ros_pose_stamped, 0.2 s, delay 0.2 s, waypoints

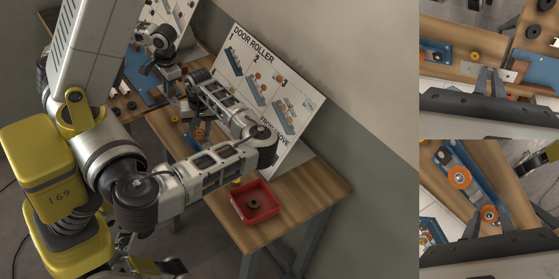R 377 67 58, 0 0 -100, -90 43 0, 37. L 372 244 97, 0 0 -100, 4 100 0, 11. Base. Camera -83 -646 970, 38 55 -74, 83 -56 1
right_pose: {position: {x: 0.3771, y: 0.0672, z: 0.0576}, orientation: {x: -0.533, y: 0.846, z: 0.001, w: 0.001}}
right_gripper: {position: 0.0367}
left_pose: {position: {x: 0.3719, y: 0.2445, z: 0.0974}, orientation: {x: -0.018, y: -1.000, z: -0.001, w: 0.000}}
left_gripper: {position: 0.0109}
base: {forward: 0.0000, left: 0.0000, turn_left: 0.000}

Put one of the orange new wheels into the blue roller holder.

right_pose: {position: {x: 0.3770, y: 0.0673, z: 0.0541}, orientation: {x: -0.529, y: 0.848, z: 0.001, w: 0.001}}
right_gripper: {position: 0.0306}
left_pose: {position: {x: 0.3718, y: 0.2444, z: 0.0976}, orientation: {x: -0.018, y: -1.000, z: 0.000, w: 0.000}}
left_gripper: {position: 0.0000}
base: {forward: 0.0000, left: 0.0000, turn_left: 0.001}
